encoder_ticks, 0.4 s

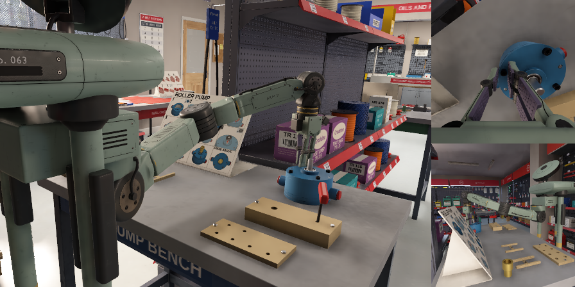R joints -14 104 76 56 -94 -109 164, 840 -160 99, 0 0 -100, -47 -88 0, 18. Torso joints 594. Base. Camera -161 -561 399, 78 58 -24, 61 -79 3
1886,3229,2918,2685,976,812,3914,18,594,0,0,2048

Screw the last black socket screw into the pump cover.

1883,3234,2926,2691,965,816,3588,18,594,0,0,2048
